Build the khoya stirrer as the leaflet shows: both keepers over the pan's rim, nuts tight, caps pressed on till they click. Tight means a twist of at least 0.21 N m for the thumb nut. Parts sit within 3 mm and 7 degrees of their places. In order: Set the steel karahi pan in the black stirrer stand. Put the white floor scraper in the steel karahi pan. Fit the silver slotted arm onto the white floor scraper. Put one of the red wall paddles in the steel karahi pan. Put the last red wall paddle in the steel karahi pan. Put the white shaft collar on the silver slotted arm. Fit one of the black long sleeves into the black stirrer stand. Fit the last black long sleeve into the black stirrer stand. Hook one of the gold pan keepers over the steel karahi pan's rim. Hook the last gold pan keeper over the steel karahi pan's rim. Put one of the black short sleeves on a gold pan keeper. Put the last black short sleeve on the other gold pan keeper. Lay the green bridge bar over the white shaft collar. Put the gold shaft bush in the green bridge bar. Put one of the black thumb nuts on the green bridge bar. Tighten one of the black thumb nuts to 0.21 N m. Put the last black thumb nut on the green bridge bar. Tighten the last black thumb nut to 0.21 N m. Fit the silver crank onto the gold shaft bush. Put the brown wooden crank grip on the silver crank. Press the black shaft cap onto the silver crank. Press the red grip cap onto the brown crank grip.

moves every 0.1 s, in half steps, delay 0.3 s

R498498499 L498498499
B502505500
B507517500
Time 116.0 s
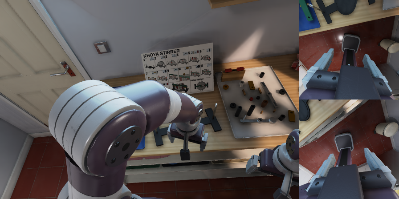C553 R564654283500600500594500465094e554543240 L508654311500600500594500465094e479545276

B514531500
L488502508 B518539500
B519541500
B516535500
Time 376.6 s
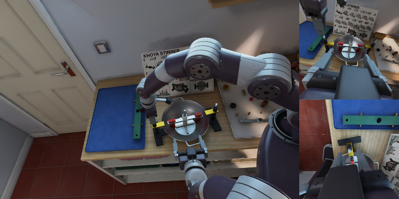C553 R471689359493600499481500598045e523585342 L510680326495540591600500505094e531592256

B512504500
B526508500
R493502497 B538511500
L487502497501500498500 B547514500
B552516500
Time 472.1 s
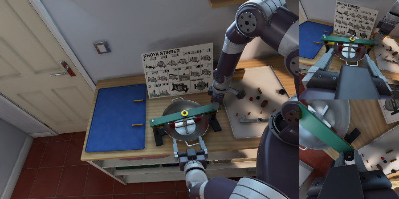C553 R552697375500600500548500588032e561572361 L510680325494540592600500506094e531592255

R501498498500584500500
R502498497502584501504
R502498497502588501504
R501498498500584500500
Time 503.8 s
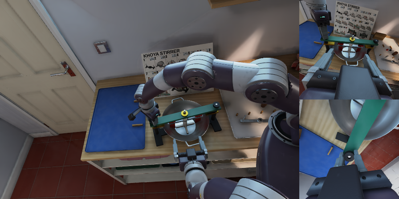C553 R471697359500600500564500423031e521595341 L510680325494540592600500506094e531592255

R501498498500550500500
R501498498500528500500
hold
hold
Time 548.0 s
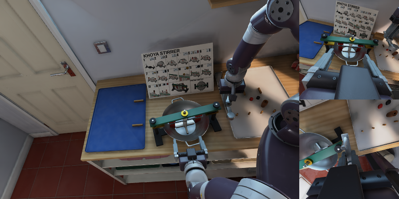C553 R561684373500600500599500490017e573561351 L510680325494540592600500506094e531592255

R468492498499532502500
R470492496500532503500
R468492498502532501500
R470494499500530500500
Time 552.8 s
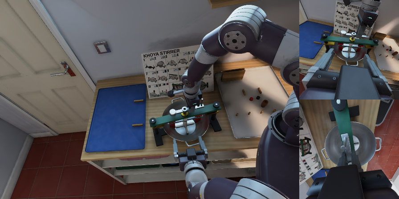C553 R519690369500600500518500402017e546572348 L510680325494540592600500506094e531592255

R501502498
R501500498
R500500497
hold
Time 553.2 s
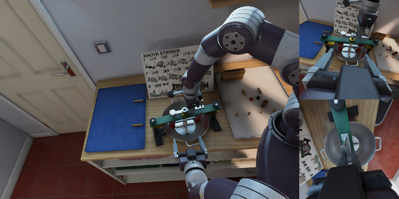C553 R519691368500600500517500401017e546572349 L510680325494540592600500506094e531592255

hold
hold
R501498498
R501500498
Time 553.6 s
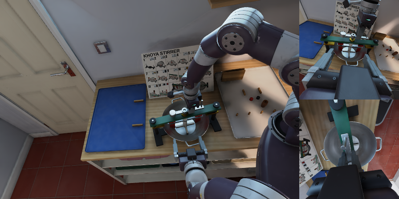C553 R519692368500600500517500401017e546573349 L510680325494540592600500506094e531592255

R500502497
R500504497
R501506498
R502506497
R502506497
R502504497
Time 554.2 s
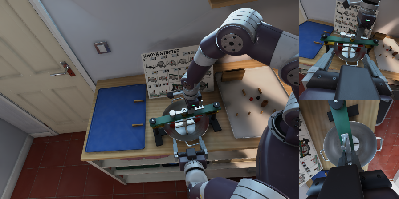C553 R519693368500600500517500401017e545574349 L510680325494540592600500506094e531592255

R502502497
R502502497
hold
hold
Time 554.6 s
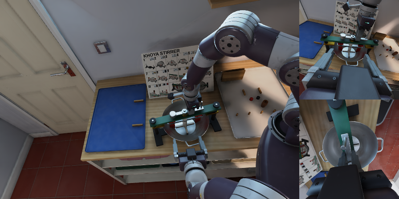C553 R519695368500600500517500401017e544575350 L510680325494540592600500506094e531592255

hold
R501498498500500500515
hold
hold
hold
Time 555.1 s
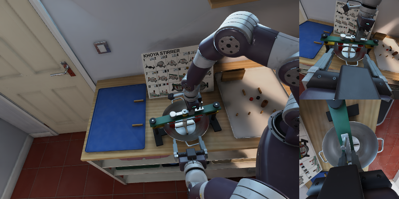C553 R519696368500600500517500401017e544576350 L510680325494540592600500506094e531592255

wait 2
R502488497 L501498498500500500483
R502474497 L501498498500500500465
R501456498 L502498497
R501444498500500500505 L502498497500500500492
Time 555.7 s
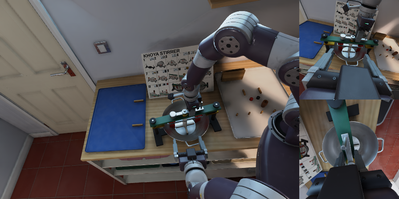C553 R519696368500600500517500401032e544576350 L510680325494540592600500506094e531592255

R507434503
R517432511
R531444525500498500500
R547460537
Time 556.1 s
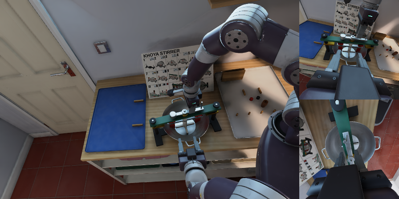C553 R519687368500600500517500401034e548570347 L510680325495540592600500506051e531592255

R560478543500498500500
R570492543
R575504537501498498500
R579508530501498498500
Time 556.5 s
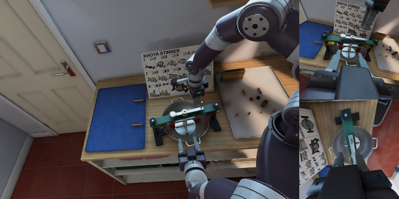C553 R525676374499600500517500402037e556562347 L510680325495540592600500506051e531592255

R583514521
R590518513501498498504
R591520508
R589518507
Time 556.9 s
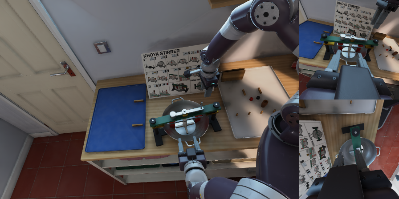C553 R540676382499600500519500402037e564560351 L510680325495540592600500506051e531592255

R592518507
R592518507
R592518507
R592518507
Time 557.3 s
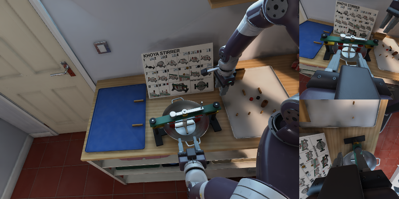C553 R559680385499600500519500402041e573561355 L510680325495540592600500506051e531592255

R590518506500500497503
R590518506
R587524506500500497495
R585530506
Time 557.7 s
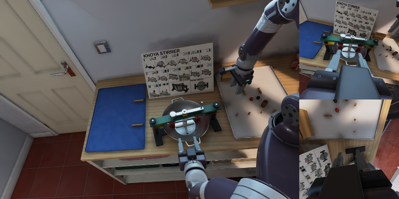C553 R578684387499600500519500402041e584563359 L510680325495540592600500506051e531592255

R576538504
R572544503
R567548500
R566550501
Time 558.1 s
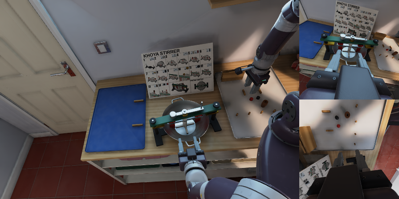C553 R596689389499600499519500402040e595567364 L510680325495540592600500506051e531592255

R564552503
R562550503
R554548502
R544544499
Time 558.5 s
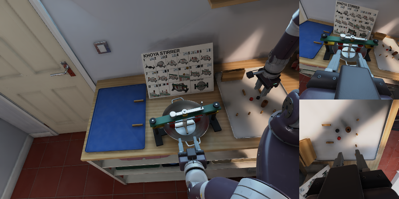C553 R610699390499600499519499402040e606576369 L510680325495540592600500506051e531592255

R530538498
R518534497
R510532497
R502530497
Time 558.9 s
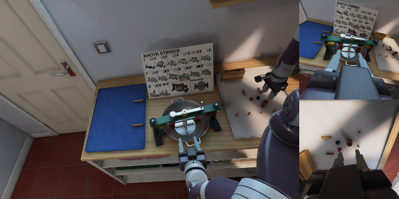C553 R622710391499600499519499402040e615586373 L510680325495540592600500506051e531592255

R498524499
R498520499
R500514497
R501508496
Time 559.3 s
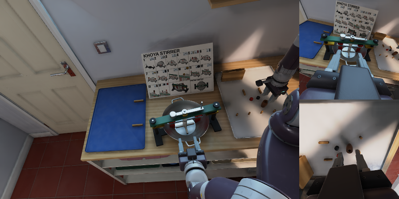C553 R624717391500600499519499402040e618592375 L510680325495540592600500506051e531592255

hold
hold
hold
hold
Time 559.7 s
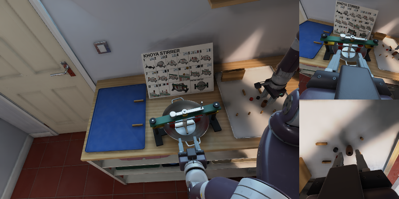C553 R624721391500600499519500402040e618596376 L510680325495540592600500506051e531592255

hold
R498498499
hold
R498498499
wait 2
R500502497
R501508496
R502514497
R502520497
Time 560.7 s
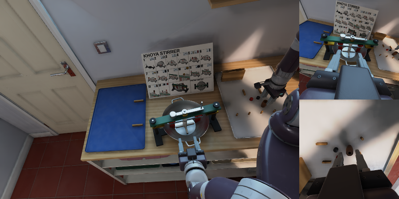C553 R624721391500600500519500402040e618596376 L510680325495540592600500506051e531592255

R501522498
R500524497
R500522497
R498522496
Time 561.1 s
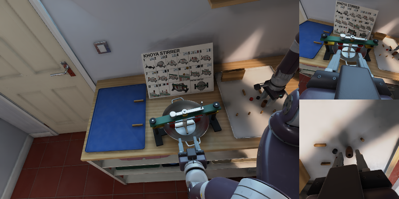C553 R625724391500600500519500402040e618599377 L510680325495540592600500506051e531592255

R500514497
R500508497
hold
R498500499
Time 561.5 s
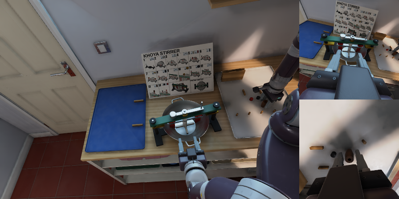C553 R625729391500600499519500402040e619604378 L510680325495540592600500506051e531592255

hold
hold
R500498497502500501460
hold
hold
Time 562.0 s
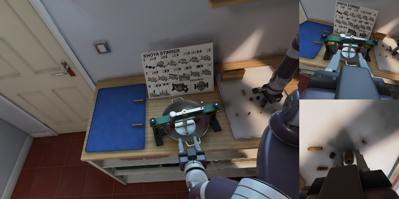C553 R624731390500600500519500402040e619605378 L510680325495540592600500506051e531592255

hold
hold
hold
R501490498
R500478497
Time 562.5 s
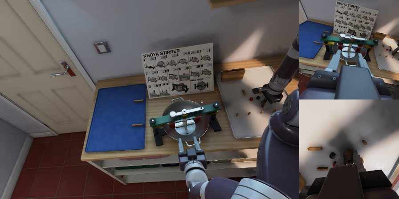C553 R624731390499600500519500402027e619605377 L510680325495540592600500506051e531592255

R497460498
R494444498
R487434497
R477430497
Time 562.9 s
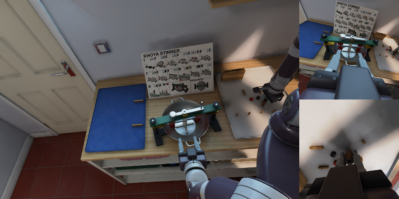C553 R624728390499600500519500402027e619603377 L510680325495540592600500506051e531592255

R462430493498500499500
R449432490e452438480
R439434490
R435436489
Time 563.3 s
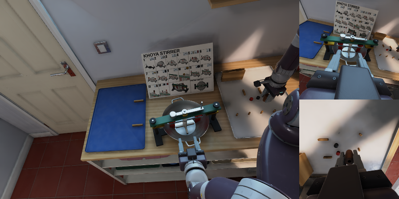C553 R621714390500600501519501402027e616590374 L510680325494540592600500506051e531592255

R435438489
R435440489
R433440488
R434442486
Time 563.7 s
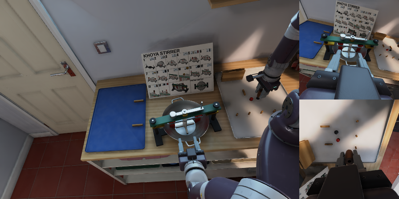C553 R608700388501600501519501402027e605577369 L510680325495540592600500506051e531592255

R433446485
R428450484
R424458483
R421464480
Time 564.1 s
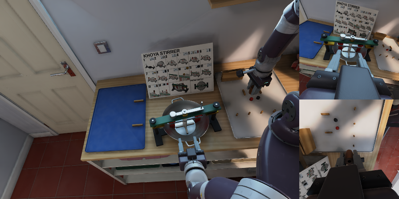C553 R594688386501600501519501402027e594566362 L510680325495540592600500506051e531592255

R419468479
R419472476
R416474477
R416474477
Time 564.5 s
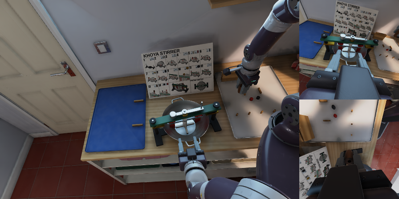C553 R578679382501600501519500402027e584559354 L510680325494540592600500506051e531592255

R416474477
R418474478
R421476478
R423478477
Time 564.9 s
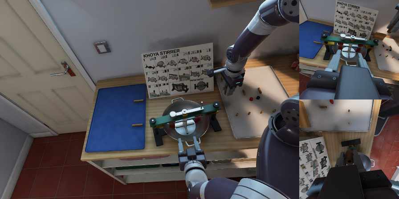C553 R560674378501600501519500402027e576556348 L510680325494540592600500506051e531592255

R432486479
R443492482
R456500485
R466504488
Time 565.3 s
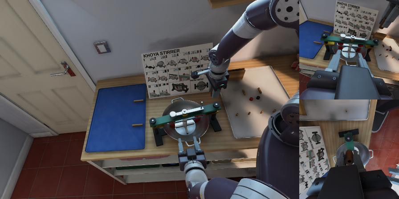C553 R543669374501600501519500402027e569555343 L510680325494540592600500506051e531592255

R476508491 L502498497
R485510493
R494510495
R498510496
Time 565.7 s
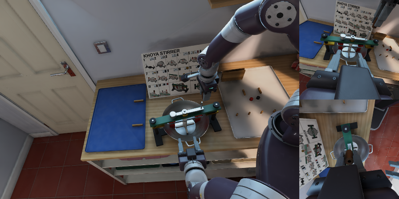C553 R534670371501600500519500402027e564556342 L510680325495540592600500506051e531592255

R500510497
R501510498
R501506498
R501502498
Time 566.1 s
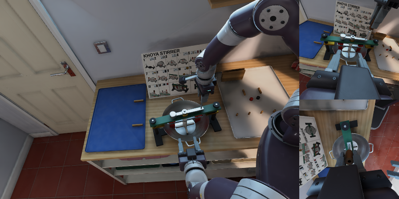C553 R533673371500600500519500402027e562558343 L510680325495540592600500506051e531592255

R502500497
hold
hold
hold
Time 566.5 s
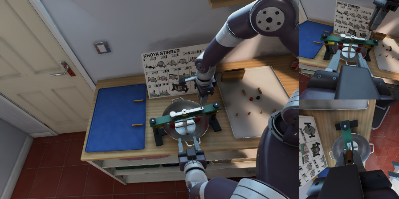C553 R532674371500600500519500402027e561559344 L510680325495540592600500506051e531592255

R501498498
hold
R504498498
hold
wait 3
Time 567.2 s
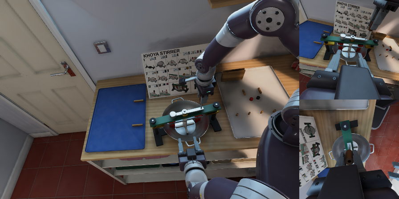C553 R533674371500600500519500402027e561559344 L510680325495540592600500506051e531592255

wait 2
R501500496
R501504496
R501506496
R501504496
R501504496
